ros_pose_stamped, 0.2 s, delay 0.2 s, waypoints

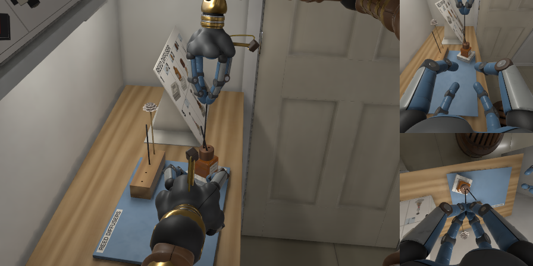R 578 -347 264, -4 23 -97, 64 75 15, 0, tips 0 -10 179, 9 0 180, 0 9 180, -11 -1 179. L 503 -60 186, 21 -89 -41, -62 -44 65, 60, tips 0 40 179, 40 0 179, 0 -40 179, -40 0 179. Camera 269 619 787, 27 -80 -53, -94 -33 2
right_pose: {position: {x: 0.5777, y: -0.3472, z: 0.2644}, orientation: {x: -0.338, y: -0.934, z: -0.101, w: 0.056}}
right_gripper: {position: 0.0000}
right_thumb: {thumb_x: 0.0000, thumb_y: -0.0105, thumb_z: 0.1792}
right_index: {index_x: 0.0089, index_y: -0.0002, index_z: 0.1797}
right_middle: {middle_x: -0.0002, middle_y: 0.0088, middle_z: 0.1797}
right_ring: {ring_x: -0.0108, ring_y: -0.0007, ring_z: 0.1792}
left_pose: {position: {x: 0.5028, y: -0.0597, z: 0.1857}, orientation: {x: 0.807, y: -0.231, z: 0.264, w: 0.475}}
left_gripper: {position: 0.0603}
left_thumb: {thumb_x: 0.0000, thumb_y: 0.0397, thumb_z: 0.1787}
left_index: {index_x: 0.0396, index_y: 0.0001, index_z: 0.1786}
left_middle: {middle_x: -0.0003, middle_y: -0.0403, middle_z: 0.1791}
left_ring: {ring_x: -0.0397, ring_y: 0.0000, ring_z: 0.1791}

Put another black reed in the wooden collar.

right_pose: {position: {x: 0.5767, y: -0.3453, z: 0.2524}, orientation: {x: -0.338, y: -0.935, z: -0.098, w: 0.052}}
right_thumb: {thumb_x: -0.0010, thumb_y: -0.0055, thumb_z: 0.1762}
right_index: {index_x: 0.0026, index_y: 0.0001, index_z: 0.1766}
right_middle: {middle_x: -0.0011, middle_y: 0.0028, middle_z: 0.1767}
right_ring: {ring_x: -0.0057, ring_y: -0.0011, ring_z: 0.1764}
left_pose: {position: {x: 0.5027, y: -0.0591, z: 0.1855}, orientation: {x: 0.808, y: -0.231, z: 0.263, w: 0.473}}
left_gripper: {position: 0.0602}
left_index: {index_x: 0.0394, index_y: 0.0000, index_z: 0.1786}
left_middle: {middle_x: -0.0005, middle_y: -0.0400, middle_z: 0.1791}
left_ring: {ring_x: -0.0396, ring_y: 0.0000, ring_z: 0.1792}
